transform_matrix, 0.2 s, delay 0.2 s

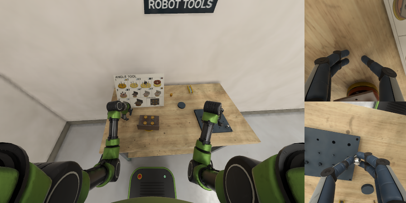R 453 -402 99, 0 0 -100, -32 95 -1, 4, tips 0 -10 145, 12 11 147, -12 11 147. L 544 202 33, 0 0 -100, 84 -53 0, 28, tips 0 23 146, 12 -22 147, -12 -22 146. Base. Head 0 52. Camera 109 -1 786, 62 0 -79, 0 -100 0
right matrix: -0.948 -0.317 0.002 0.453 -0.317 0.948 -0.005 -0.402 -0.001 -0.005 -1.000 0.099; gripper: 0.004; thumb: 0.000 -0.010 0.145; index: 0.012 0.011 0.147; middle: -0.012 0.011 0.147
left matrix: 0.535 0.845 -0.003 0.544 0.845 -0.535 0.000 0.202 -0.002 -0.002 -1.000 0.033; gripper: 0.028; thumb: 0.000 0.023 0.146; index: 0.012 -0.022 0.147; middle: -0.012 -0.022 0.146
base: 0.000 0.000 0.000
head: 0.001 0.901

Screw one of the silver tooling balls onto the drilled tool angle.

right matrix: -0.850 -0.526 0.002 0.468 -0.526 0.850 0.001 -0.319 -0.002 0.000 -1.000 0.115; gripper: 0.000; thumb: 0.000 -0.008 0.145; index: 0.012 0.008 0.146; middle: -0.012 0.009 0.146
left index: 0.012 -0.023 0.147
head: -0.001 0.901
